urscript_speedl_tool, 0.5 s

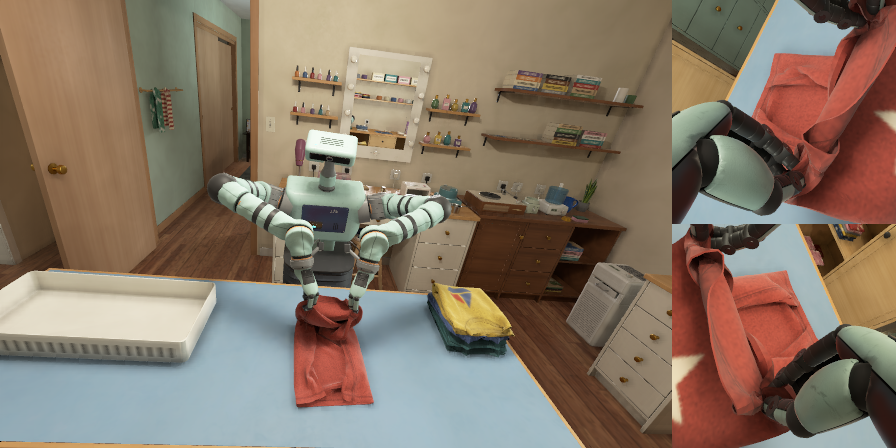R -21 574 707, -12 97 21, 48 24 -84, 0, tips 13 36 103, 16 49 105, 3 48 105. L 122 575 718, 8 97 23, 32 -24 92, 0, tips 14 -36 102, 17 -49 104, 3 -49 104. Base. Camera 1514, 5 41 91, 99 -11 0

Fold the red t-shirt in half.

speedl(in_tool([0.001, -0.004, -0.002, 0.00, 0.00, 0.00]), a=5) # right
rq_move(255) # right
set_thumb([0.000, 0.000, 0.000]) # right
set_index([0.000, 0.000, 0.000]) # right
set_middle([0.000, 0.000, 0.000]) # right
speedl(in_tool([0.002, 0.003, -0.003, 0.00, 0.00, 0.00]), a=5) # left
rq_move(255) # left
set_thumb([0.000, 0.000, 0.000]) # left
set_index([0.000, 0.000, 0.000]) # left
set_middle([0.000, 0.000, 0.000]) # left
set_base([0.094, 0.000, -0.003])
